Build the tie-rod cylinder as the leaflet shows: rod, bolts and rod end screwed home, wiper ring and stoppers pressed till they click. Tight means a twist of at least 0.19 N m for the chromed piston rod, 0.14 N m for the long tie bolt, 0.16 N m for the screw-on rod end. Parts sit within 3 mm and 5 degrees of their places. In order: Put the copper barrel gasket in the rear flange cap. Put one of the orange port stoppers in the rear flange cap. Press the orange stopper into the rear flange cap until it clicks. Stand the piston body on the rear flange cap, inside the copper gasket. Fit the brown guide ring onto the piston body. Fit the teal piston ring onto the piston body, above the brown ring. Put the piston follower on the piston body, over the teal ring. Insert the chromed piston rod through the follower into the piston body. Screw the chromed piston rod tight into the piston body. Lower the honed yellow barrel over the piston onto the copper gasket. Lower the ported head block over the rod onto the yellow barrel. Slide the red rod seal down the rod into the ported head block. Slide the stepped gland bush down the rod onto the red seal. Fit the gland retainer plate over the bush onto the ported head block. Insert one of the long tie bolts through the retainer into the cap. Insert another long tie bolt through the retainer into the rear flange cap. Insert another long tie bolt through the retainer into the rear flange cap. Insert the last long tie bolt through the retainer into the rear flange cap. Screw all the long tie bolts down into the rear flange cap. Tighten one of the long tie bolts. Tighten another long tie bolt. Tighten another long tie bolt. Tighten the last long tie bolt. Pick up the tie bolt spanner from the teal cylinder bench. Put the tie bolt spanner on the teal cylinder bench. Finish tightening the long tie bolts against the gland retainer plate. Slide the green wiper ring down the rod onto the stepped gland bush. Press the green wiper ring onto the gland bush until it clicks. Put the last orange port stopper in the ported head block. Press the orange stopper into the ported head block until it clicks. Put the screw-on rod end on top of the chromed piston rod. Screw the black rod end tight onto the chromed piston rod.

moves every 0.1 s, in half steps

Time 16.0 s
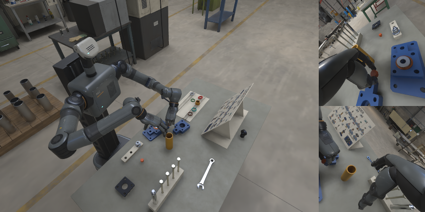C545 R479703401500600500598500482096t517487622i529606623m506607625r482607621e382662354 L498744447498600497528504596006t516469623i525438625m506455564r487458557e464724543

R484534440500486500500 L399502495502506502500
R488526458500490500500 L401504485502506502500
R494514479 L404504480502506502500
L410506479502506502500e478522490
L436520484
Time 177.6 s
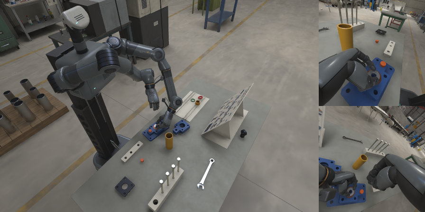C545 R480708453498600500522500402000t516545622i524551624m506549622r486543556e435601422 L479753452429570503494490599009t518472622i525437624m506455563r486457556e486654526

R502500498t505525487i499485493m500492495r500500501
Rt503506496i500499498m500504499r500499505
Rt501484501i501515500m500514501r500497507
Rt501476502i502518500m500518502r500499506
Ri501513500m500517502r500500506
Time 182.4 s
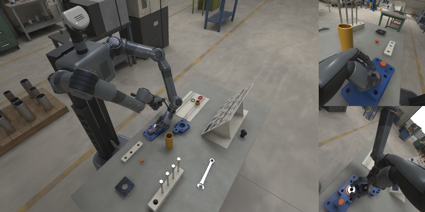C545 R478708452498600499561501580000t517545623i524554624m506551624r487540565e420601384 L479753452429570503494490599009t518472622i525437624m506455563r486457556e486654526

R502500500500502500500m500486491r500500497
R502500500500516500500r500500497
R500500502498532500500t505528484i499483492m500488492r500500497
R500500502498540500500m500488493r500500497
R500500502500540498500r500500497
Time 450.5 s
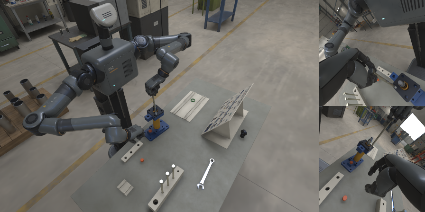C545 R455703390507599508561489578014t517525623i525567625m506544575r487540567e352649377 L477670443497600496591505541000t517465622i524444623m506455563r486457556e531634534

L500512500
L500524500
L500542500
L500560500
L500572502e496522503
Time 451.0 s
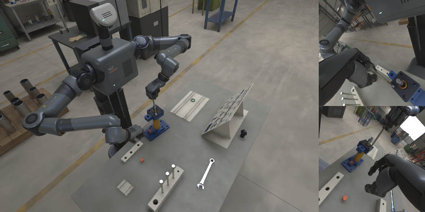C545 R455703390507599508561489578014t517525623i525567625m506544575r487540567e352649377 L477679442497600496591505541000t518461622i524448622m506455563r486457556e531638535

L500574500t500496499i500504499
L500562500
L500480502500500500500t498502502i500497503m500501512r501503511
Lt499501502i500497503
Li500499502
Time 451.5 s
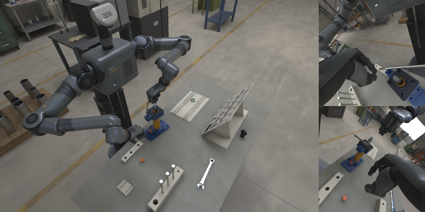C545 R455703390507599508561489578014t517525623i525567625m506544575r487540567e352649377 L478684442496600496591505540000t517461623i524447624m506456569r487459561e531640535

Lt500497500i500504500
Lt501498500i500503499
L500500500t501494498i500507497m500500498r500500499
Lt501490496i499511495m500500497r500500497
Lt501489496i499511495
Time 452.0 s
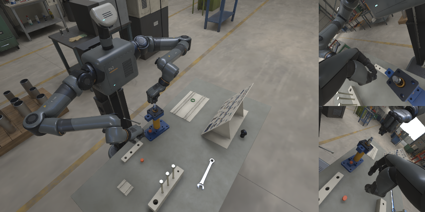C545 R455703390507599509561489578014t517525623i525567625m506544575r487540567e352649377 L478684443496600497591505541000t517459623i524449624m506456574r487460566e531640535

Lm500500497r500500497
Li499510496m500500497r500500497
Lm500500497r500500497
Lm500500497r500500497
Lm500500497r500500497
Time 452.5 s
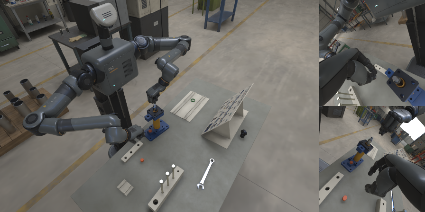C545 R455703390507599508561489578014t517525623i525567625m506544575r487540567e352649377 L477684443496600497591505540000t516458623i524450624m506456569r487460561e531640535

Lm500500497
Lm500500497r500499497
Lm500500497 B494500500
B484500500
Lm500499498r500499499 B472500500
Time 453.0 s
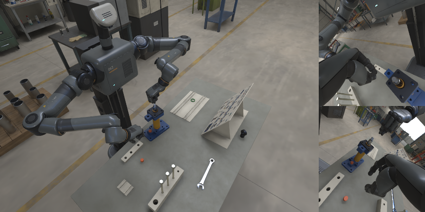C545 R453704391506599509561489578014t517525623i525567625m506544575r487540567e350649379 L476685444496600497591505541000t516458623i524450624m506456564r487459557e528640537

Lm500499499r500498499 B460500500
B450500500
B443500501
B439500501
B436500501
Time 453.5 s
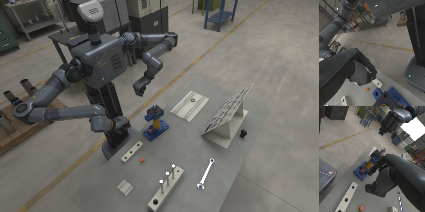C545 R431703409507599509561489578014t517525623i525567625m506544575r487540567e329649396 L454684462496600497591505541000t516458623i524450624m506455563r486457556e507640555

B437500501
B439500501
B444500501
B451500500
B461500500
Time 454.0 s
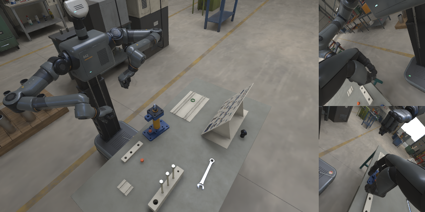C545 R406703429507599508561489579014t517525623i525567625m506544575r487540567e305649415 L429684482497600496591505541000t516458623i524450624m506455563r486457556e482640575

B473500500
B485500500
hold
hold
hold
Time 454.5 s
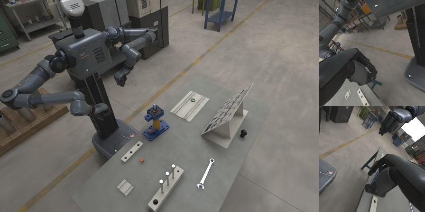C545 R401703434507599508561489578014t517525623i525567625m506544575r487540567e298649420 L423684487496600497591505541000t516458623i524450624m506455563r486457556e476640580

hold
hold
L500526510500494500500
L505558515500488500500t502496499i500504498m500501502r500501502
L508582521500482500500t502508500i501492500m500500506r500503506
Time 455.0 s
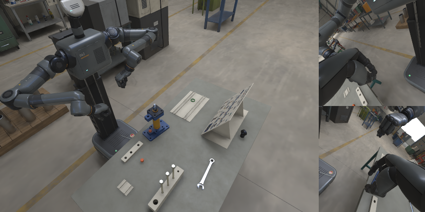C545 R401703434507599509561489578014t517525623i525567625m506544575r487540567e299649420 L424690488496600497589505545000t516459623i524450624m506455564r486457556e476642583

L507596525500480500500t501516501i501483501m500501510r500501507
L504604530500478500500t501517501i502483501m500499507r500500507
L504604530500478500500i501488501m500500505r500501505
L502604530498478500500m500500503r500501504
L499606529498476500500r500501502
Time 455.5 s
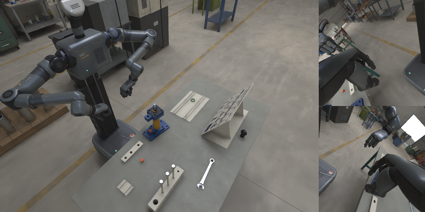C545 R401703434507599509561489578014t517525623i525567625m506544575r487540567e299649420 L425718495496600496578505562016t517476624i525432625m506456574r487460566e470651594

L497604529500478500500e476540531
L496606529500478500500e473544528
L491606528500476500500
L489604529500476500500
L485604529500478498500
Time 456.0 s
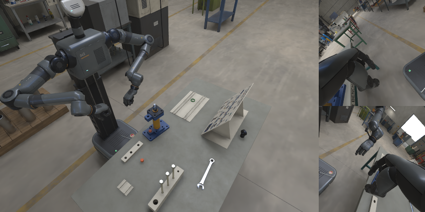C545 R401703434507599509561489578014t517525623i525567625m506544575r487540567e299649420 L423746503496600496563506578017t517477624i525431625m506456575r487460567e462665601

L483604530500478498500
L481602530498478500500
L481602528498476500500
L479604529500476500500
L475602529500478500500
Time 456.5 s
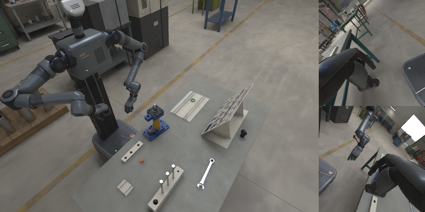C545 R401703434507599509561489579014t517525623i525567625m506544575r487540567e299649420 L418774510496600495545506589017t517477624i525431625m506456575r487460567e445681608

L475602529500478498500
L475602527500476498500
L475602527500476500500
L477598527500478500500
L480582524500482500500
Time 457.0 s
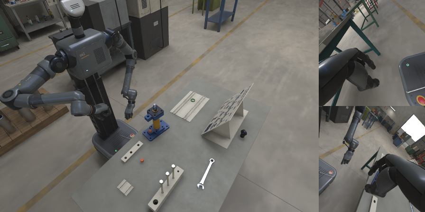C545 R401703434507599508561489579014t517525623i525567625m506544575r487540567e299649420 L411802518497600495526506596017t517477624i525431625m506456575r487460567e421695608

L485560517500486498500
L491532508500492498500
hold
hold
hold
R500502500 L502502500
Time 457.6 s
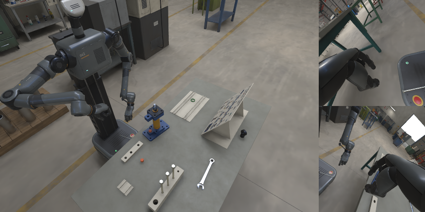C545 R401703434507599508561489579014t517525623i525567625m506544575r487540567e299649420 L409810520498600494519506598017t517477624i525431625m506456575r487460567e413699606

R500508500e500508500 L500508500e498508500
R500516500e500518500 L500516500e498518502
R500524500e500526500 L500524500e500526502
R500532500e500532500 L502532502e500532502
R500540500e500540500 L502540502e500538500
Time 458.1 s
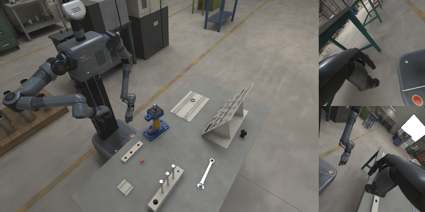C545 R401709434507599509561489579014t517525623i525567625m506544575r487540567e299654420 L409816520498600494519506598017t517477624i525431625m506456575r487460567e413704606

R500548500e500544500 L500548500e501544496
R500552500e500546500 L500552498e500546492
R500548500e500546500 L500548498e499544494
R500542500e500542500 L500542500e500540500
R500540500e500540500 L498538500e500540502
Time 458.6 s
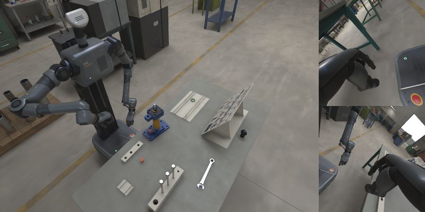C545 R401722434507599509561489578014t517525623i525567625m506544575r487540567e299667420 L409829520498600494519506598017t517477624i525431625m506456575r487460567e413716604

R500540500e500540500 L498540500e500540502
R500538500e500540500 L500540500e498540502
R500540500e500540500 L500540500e500540500
R500540502e500540500 L500538500e500540500
R500538500e500540500 L500538500e500538502
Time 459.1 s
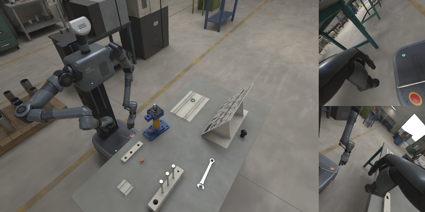C545 R401733434507599509561489578014t517525623i525567625m506544575r487540567e299678420 L409840520498600494519506598017t517477624i525431625m506456575r487460567e413727605

R500540500e500542500 L500540500e500540500
R500540500e500540500 L500542502e500540500
R500540500e500538500 L500538500e500540502
R500540500e500540500 L500540500e500540500
R500540500e500540500 L500540500e500540500
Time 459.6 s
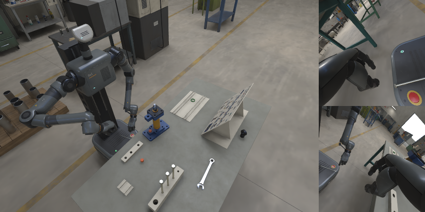C545 R401743434507599509561489578014t517525623i525567625m506544575r487540567e299689420 L409849520498600494519506598017t517477624i525431625m506456575r487460567e413738605

R500540500e500540500 L500540500e500540500
R500540500e500540500 L500540500e500540502
R500540500e500540500 L500540500e500540502
R500538500e500542500 L500540500e498540502
R500540500e500542500 L500542500e500542500
